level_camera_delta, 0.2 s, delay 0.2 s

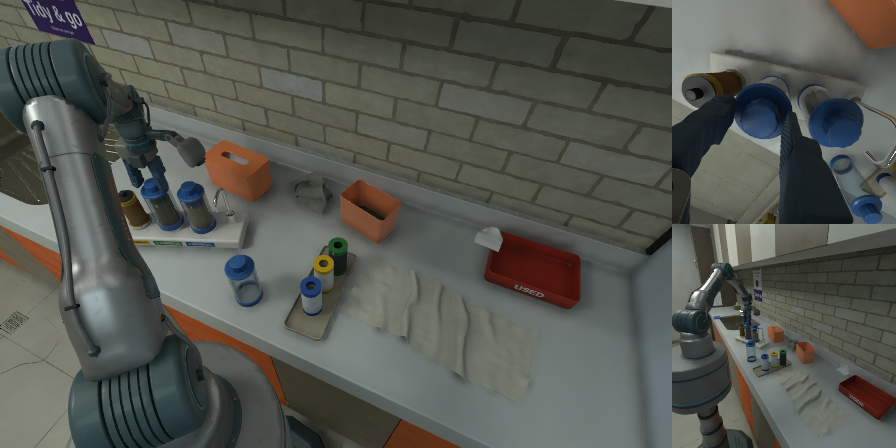R -479 688 724, 0 100 0, 99 0 -13, 56. Base. Camera 901, 1 76 65, 100 -1 0

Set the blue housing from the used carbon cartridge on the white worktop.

R493500486499568500500 B500500500
